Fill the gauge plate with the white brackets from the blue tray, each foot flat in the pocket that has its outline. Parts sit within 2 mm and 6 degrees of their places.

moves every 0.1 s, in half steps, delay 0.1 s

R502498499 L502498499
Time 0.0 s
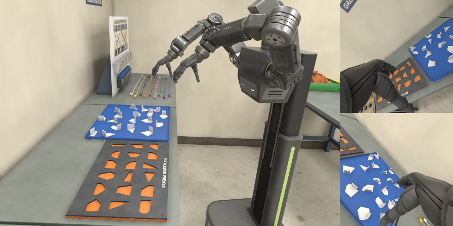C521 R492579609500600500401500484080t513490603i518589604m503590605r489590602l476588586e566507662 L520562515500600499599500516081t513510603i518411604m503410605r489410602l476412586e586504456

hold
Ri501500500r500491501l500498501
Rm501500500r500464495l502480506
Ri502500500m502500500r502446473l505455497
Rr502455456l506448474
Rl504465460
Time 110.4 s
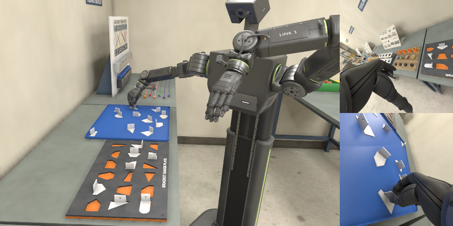C521 R444635640478597513445499416001t513533605i520546605m506546606r491534556l482533550e525571619 L538562419501600499564500577081t513510603i518411604m503410605r489410602l476412586e625504418

Rt500505498i500499499m499498499
Rt501510496i499497498m499496497r500500498l501500499
R502496499t502515494i498495497m500493496l501500498
R502476499t502515494r500500497e505478507
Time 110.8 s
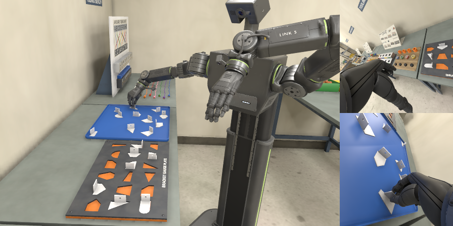C521 R444635640478597513445499416000t513534605i520546605m505546605r491534554l482533549e524571619 L538562419501600499564500577081t513510603i518411604m503410605r489410602l476412586e625504418

R502452495i498494498m500493497l501500498
R498428473500496500500r500500498l501500498
R494416445500490500500t501513495r500500498
R489434408500476500500i499493497r500500498l500500498
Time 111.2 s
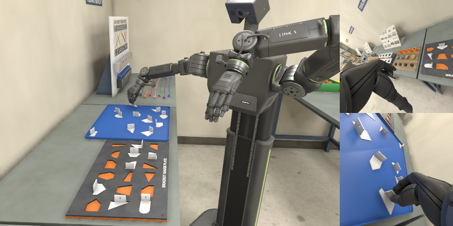C521 R444626637478597513446499416000t513535604i519546605m506546605r492534552l483533547e527565621 L538562419501600499564500577081t513510603i518411604m503410605r489410602l476412586e625505418

R483460380499464498500
R482482361499456498500r500500498l500500498
R481494353499452498500
R486496349499452498500
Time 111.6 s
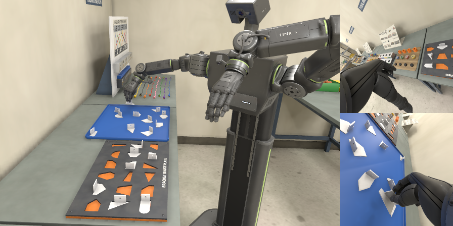C521 R441622617477597509465500406000t513535604i520546605m506546605r492534550l482533545e527561622 L538562419501600499564500577081t513510603i518411604m503410605r489410602l476412586e625504418

R490498348499450498500r500501498l500501499e461492493
R493498346502450499500e450490491
R496498348502450499500e444488489
R498498349500450500500
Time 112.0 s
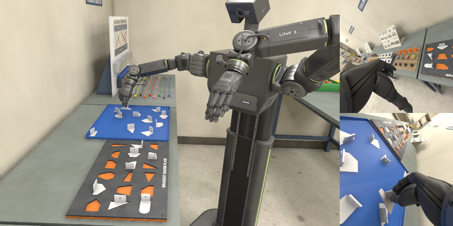C521 R439622593476597504491502400000t513535604i520546605m506546605r492534548l482534544e520559621 L538562419501600499564500577081t513510603i518411604m503410605r489410602l476412586e625504418

R500498348499450498500
R505498349499450498500
R507498350502450499500
R512498350502450499500
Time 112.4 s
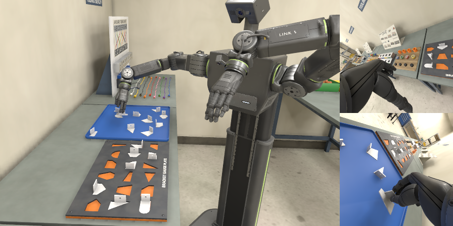C521 R439622569476597498519502402000t513535604i520546605m506546605r492534548l482534544e509558617 L537562419501600499564500577081t513510603i518411604m503410605r489410602l476412586e625504418

R516498351500452500500
R518496350500452500500
R521496351500452500500
R525496352500452500500
